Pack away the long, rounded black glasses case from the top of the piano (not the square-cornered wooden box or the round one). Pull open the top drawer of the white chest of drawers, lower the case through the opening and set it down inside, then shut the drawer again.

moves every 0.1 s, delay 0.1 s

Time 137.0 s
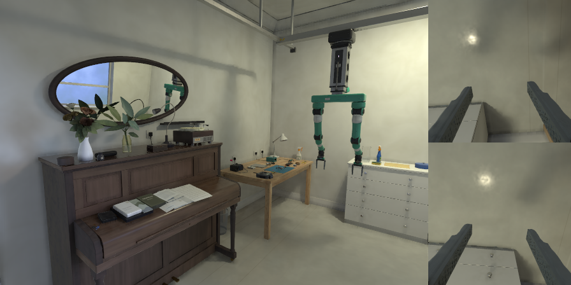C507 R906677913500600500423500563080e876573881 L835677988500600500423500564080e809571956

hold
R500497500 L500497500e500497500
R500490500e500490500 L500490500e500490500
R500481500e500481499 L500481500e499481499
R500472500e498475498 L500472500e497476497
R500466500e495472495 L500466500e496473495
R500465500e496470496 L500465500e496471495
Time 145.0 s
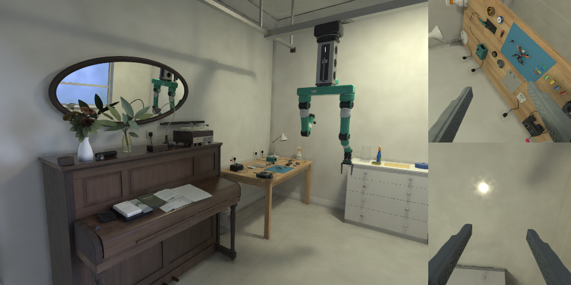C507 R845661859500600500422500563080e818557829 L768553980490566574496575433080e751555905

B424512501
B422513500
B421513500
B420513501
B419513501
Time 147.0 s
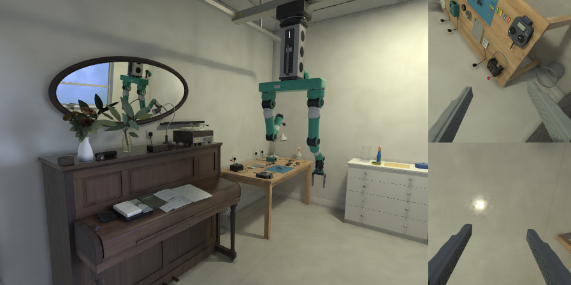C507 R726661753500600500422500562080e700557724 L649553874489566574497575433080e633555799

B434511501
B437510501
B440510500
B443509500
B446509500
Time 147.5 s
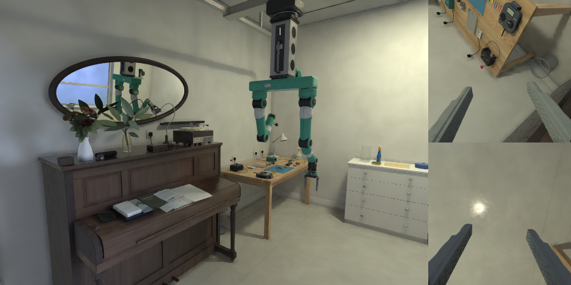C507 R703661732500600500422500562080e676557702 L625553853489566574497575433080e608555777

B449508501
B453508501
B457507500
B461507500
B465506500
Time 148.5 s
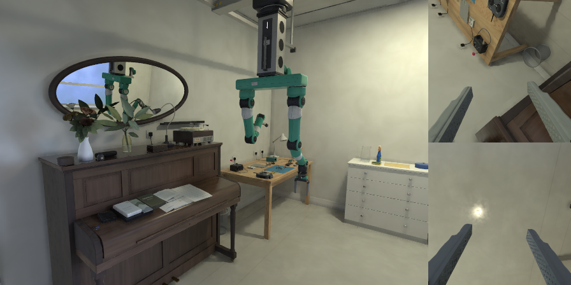C507 R674661706500600500422500562080e646557675 L596553827489566574497575433080e578555750

B490502500
B494501500
hold
hold
hold
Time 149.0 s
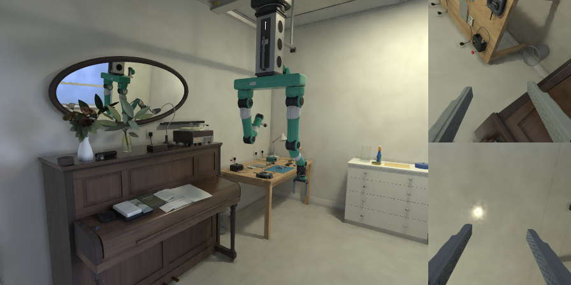C507 R671661704500600500422500562080e642557672 L593553825489566574497575433080e575555747

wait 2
B498502502
B495506507
B490511513
B485517519
B480522525
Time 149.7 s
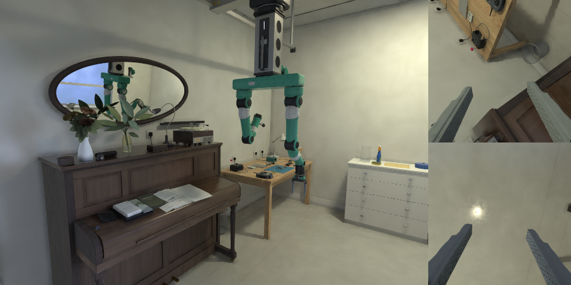C507 R668661705500600500420500560080e640557673 L587553824487566574499575433080e571555746

B476527531
B471532536
B467536541
B463540546
B460544551
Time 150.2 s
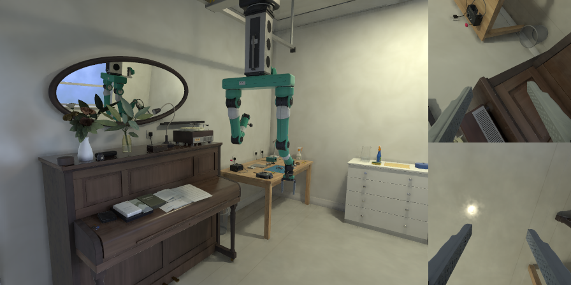C507 R647661711500600500414500550080e625557675 L552553820479566572507575434080e548555741

B456547555
B453550558
B450552561
B448554564
B447556566
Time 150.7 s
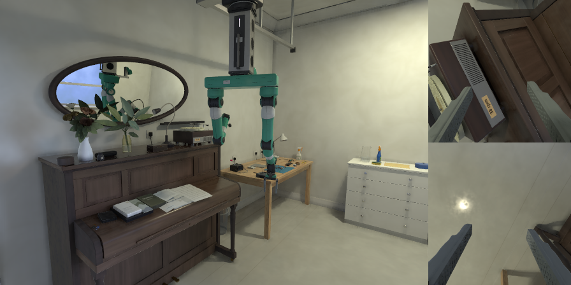C507 R616661715500600500406500535080e598557676 L504553806467566567518575436080e510555726

B446557567
B445558568
B444558569
B444558568
B445557567
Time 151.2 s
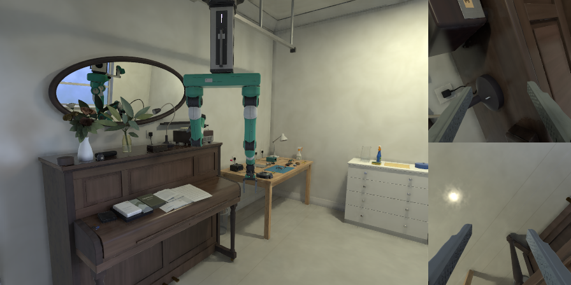C507 R569661711500600500400500510080e565557670 L438553770451566557534575443080e469555698

B447556566
B448554564
B450552562
B453550558
B456547555
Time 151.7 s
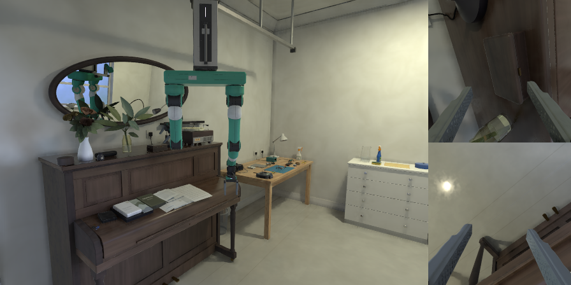C507 R531661698500600500401500488080e536557656 L390553727439566544546575452080e436555663

B460543551
B463540547
B467536541
B471532536
B476527531
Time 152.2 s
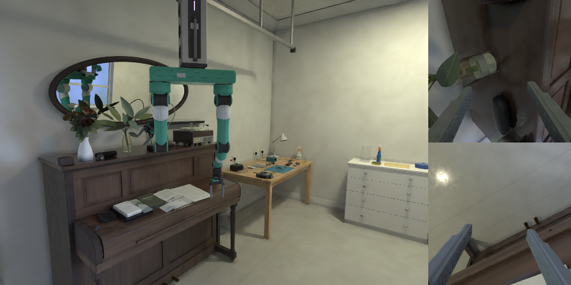C507 R507661685500600500404500473080e516557642 L364553692433566535552575459080e416555631

B480522526
B485517519
B490512513
B495506507
hold
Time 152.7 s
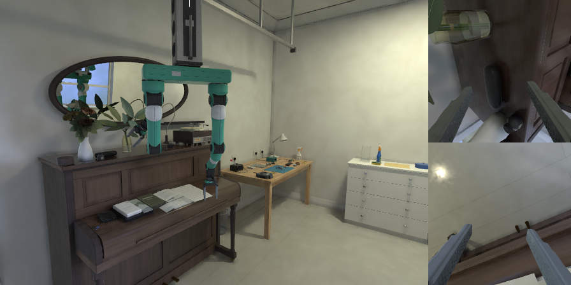C507 R495661675500600500406500465080e508557634 L351553670431566529556575464080e409555615

hold
hold
hold
L499500499
L492503497498500499500
L482505493496499498500
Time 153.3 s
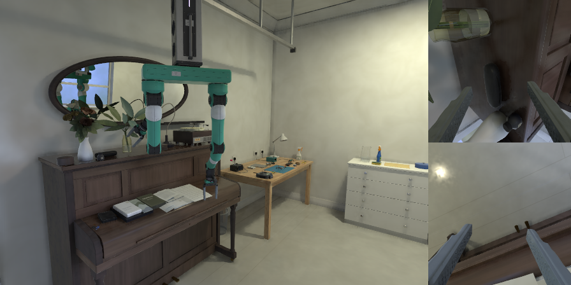C507 R495661676500600500407500465080e508557634 L351553670430566529556575464080e409555614

L469509489492498496500
L458512484490497494500
L450514482488497493500
L445515481487497493500
L444514482486498493500
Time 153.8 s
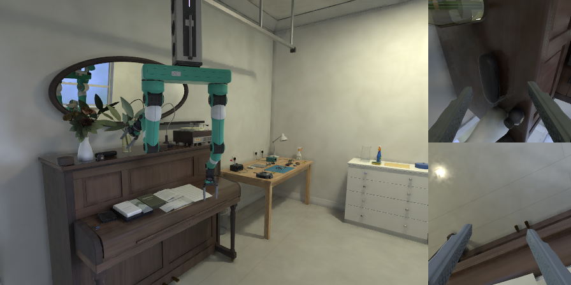C507 R495661675500600500407500464080e507557634 L340557666434572520561568458080e403554618

L445514484486498492500
L448513488486498491500
L451512493486498490500
L456509497487498490500
L461508500489498490500
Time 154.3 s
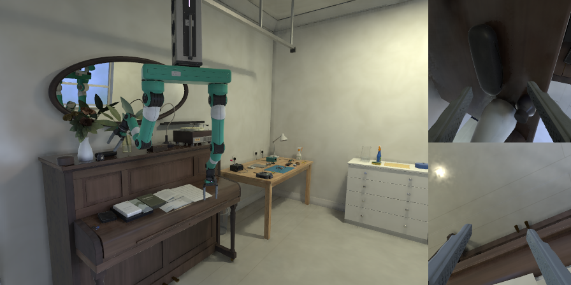C507 R495661675500600500407500464080e507557634 L319562660442582504569551449080e388547625

L469506501492499492500
L476504502494499494500
L486502501496500496500
L493501501
hold
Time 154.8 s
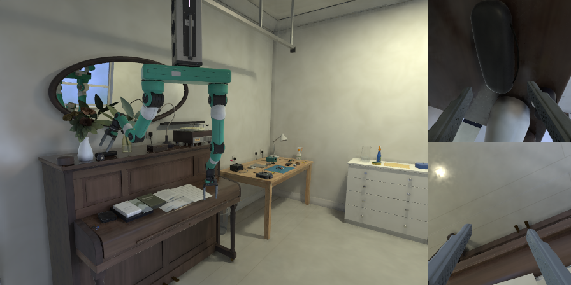C507 R495661675500600500407500464080e507557634 L307565660452587494575537445080e376538631

hold
hold
L497504501498500498500
L495508502496500495500
L493512504494500492500
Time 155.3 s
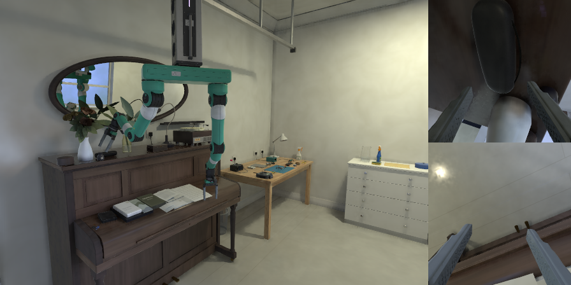C507 R495661675500600500407500464080e507557634 L306565660453588492575535444080e375537631

L492513505493500490500
L493514505493500490500
L494514504494500492500
L495516503496500494500
L496518503
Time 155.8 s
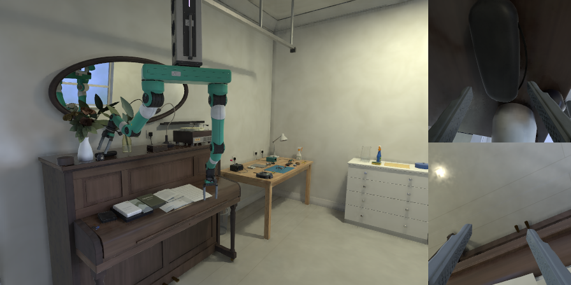C507 R495661676500600500407500464080e507557634 L303570662464592484579521442080e369530635

L496519503
L497518503
L498513502500500500500
hold
hold
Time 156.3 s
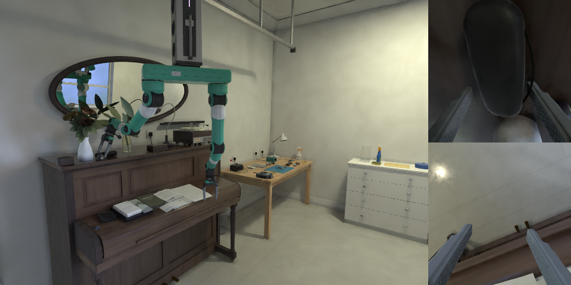C507 R495661675500600500407500464080e507557634 L301577663467593482579518442080e368527637

L500501500500500500460
L500500500500500500460
L500500500500500500460
L500500500500500500460
L500500500500500500460
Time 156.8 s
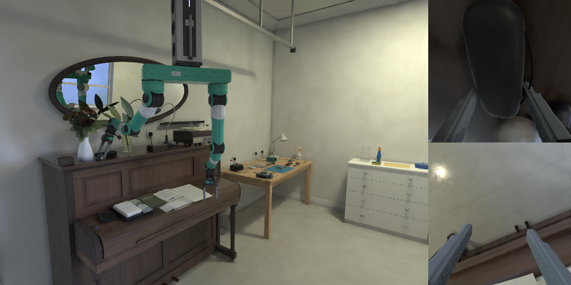C507 R495661675500600500407500464080e507557634 L301578663467593482579517442063e368527637

L500500500500500500490
L500500500500500500490
L500500500500500500490
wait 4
L502490498
L505480497501500502500
L507472495504500506500
L511471494508500510500
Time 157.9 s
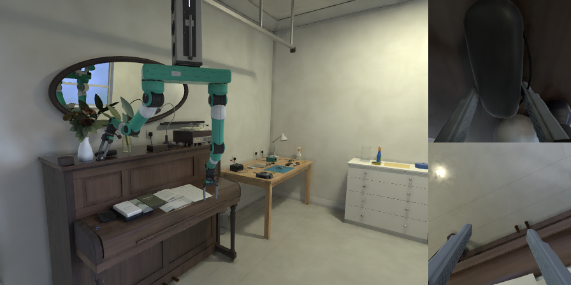C507 R495661675500600500407500464080e507557634 L302576662466592482579518442059e368528636

L518474493511500514500
L527476492514500517500
L540479493516501518500
L551482494517501517500
L559483502517502515500
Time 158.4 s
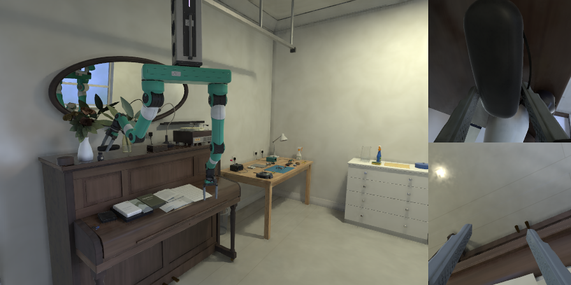C507 R495661676500600500407500465080e507557634 L309565660449586496574541446059e379541629

L563484510517502512500
L564483519516503510500
L563484523516503509500
L559485523515503508500
L553487520513503506500
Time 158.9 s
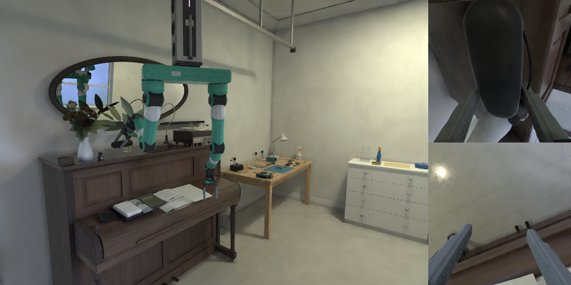C507 R495661675500600500407500465080e507557634 L333558664435574516563564455059e399552619

L542489515510503505500
L532491511508502503500
L519494507505501502500
L510497504
hold
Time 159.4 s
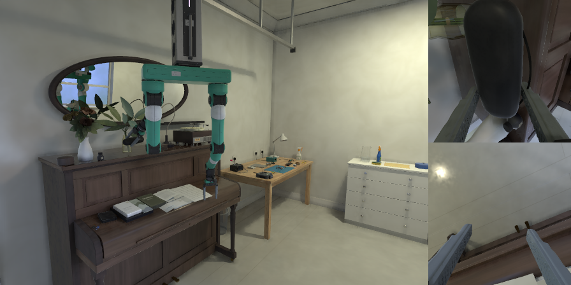C507 R495661675500600500407500464080e507557634 L350554670431567528556574463059e408555615

hold
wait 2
B500498500
B501495500
B501491500
B502487500
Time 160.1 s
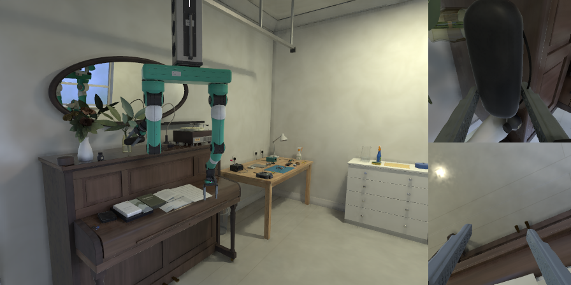C507 R496661676500600500407500465080e508557634 L351554671431566528556574464059e409555615

B502483500
B502480499
B502476499
B503472499
B504468500
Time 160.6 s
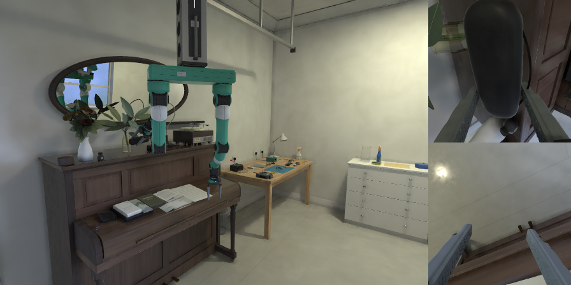C507 R503661679500600500406500465080e516557638 L359554675431566528556574464059e417555619

B504465500
B504462500
B504459499
B505455499
B505452499
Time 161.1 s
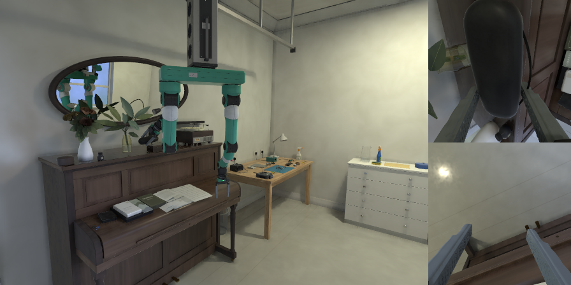C507 R519661688500600500406500465080e532557646 L375554683431566529556574463059e432555627

B505449499
B505446499
B506443499
B507440499
B507437499
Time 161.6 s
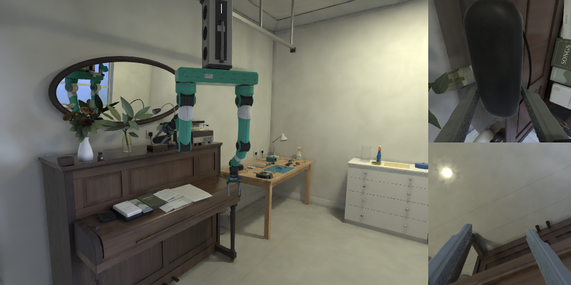C507 R540661698500600500406500465080e555557657 L395554693431566529556574463059e456555638

B507434499
B507432499
B507431499
B508429499
B508426499
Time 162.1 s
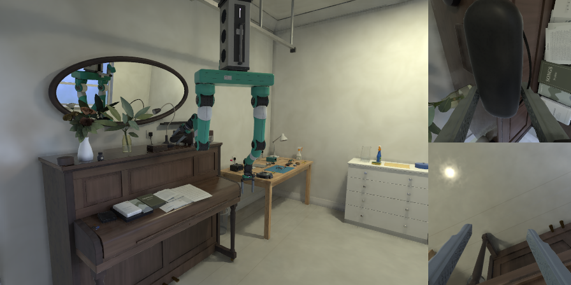C507 R572661714500600500406500465080e584557672 L427554710431566529556574463059e485555653

B508424499
B508423499
B508422499
B509420499
B509419499
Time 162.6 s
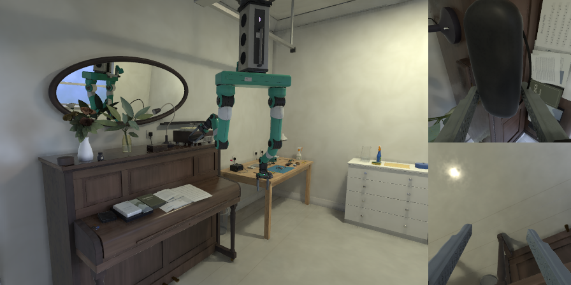C507 R606661730500600500406500466080e618557688 L461554727431566529556574463059e519555670

B509418499
B508417499
B508417498
B509416498
B509416499
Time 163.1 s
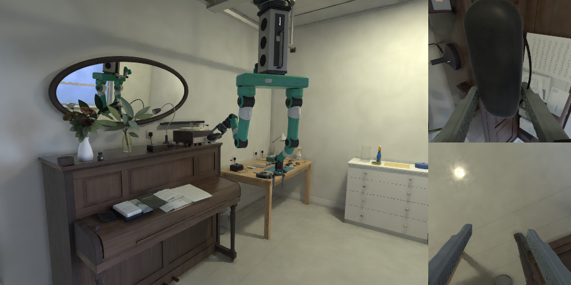C507 R643661748500600500406500466080e655557706 L499554745431566530556574463059e555555688

B509416499
B509417499
B509417499
B509417499
B509417499
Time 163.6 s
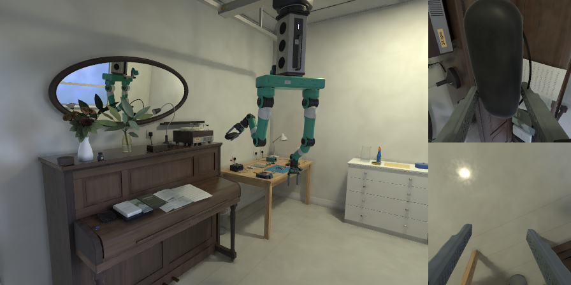C507 R677661764500600500406500466080e692557724 L532554762431566530555574462059e593555707

B509418498
B508419498
B508421499
B508422499
B508424499
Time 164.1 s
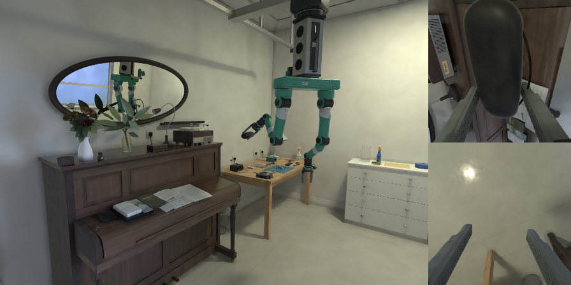C507 R718661783500600500406500467080e729557741 L573554782432566530555574462059e630555724

B508425499
B508427499
B508429499
B507431499
B507433499
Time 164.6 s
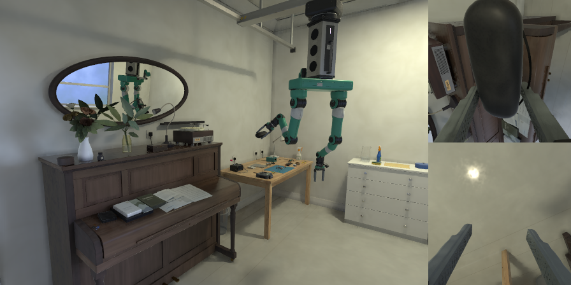C507 R752661799500600500405500467080e763557757 L607554798432566530555574462059e663555741

B507436499
B507439499
B506441499
B506443499
B505446499
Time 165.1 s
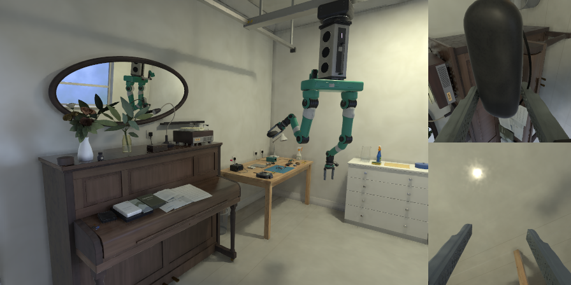C507 R780661812500600500405500468080e791557770 L636554812432566531555574462059e692555754

B505450499
B505453499
B505457499
B505460500
B504463500
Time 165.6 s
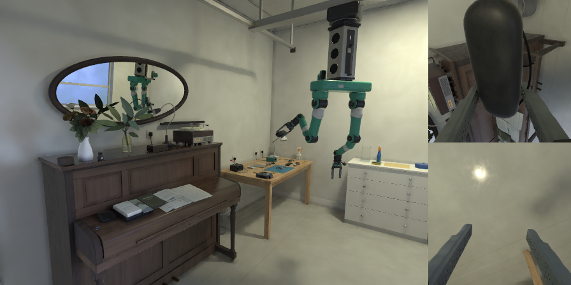C507 R801661822500600500405500468080e814557781 L656554822432566531555574462059e714555765

B503466500
B503470499
B503474499
B503477500
B502481500
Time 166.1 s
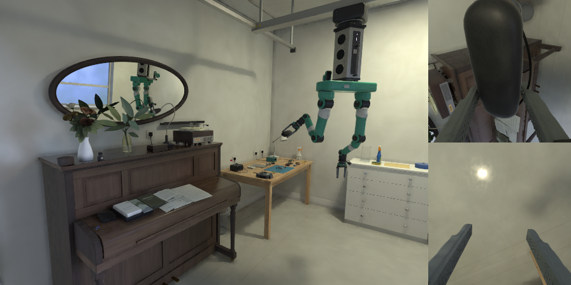C507 R817661829500600500405500468080e829557787 L672554829432566531555574462059e729555772

B501485500
B501489499
B501493500
hold
hold
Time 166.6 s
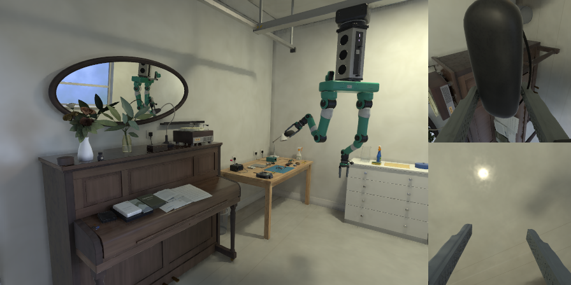C507 R825661832500600500405500468080e835557790 L680554833432566531555574462059e735555775

hold
hold
hold
B501498498
B504495495
B509489490
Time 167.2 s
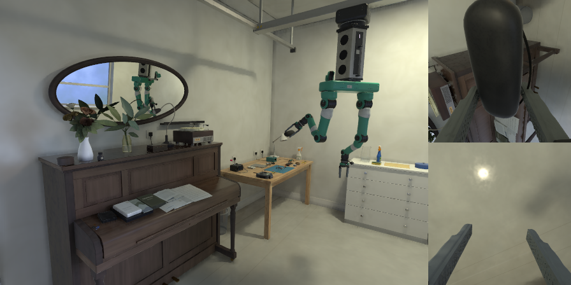C507 R825661832500600500405500468080e835557790 L680554833432566531555574461059e736555775

B513484486
B517479481
B520474476
B523469472
B527464468
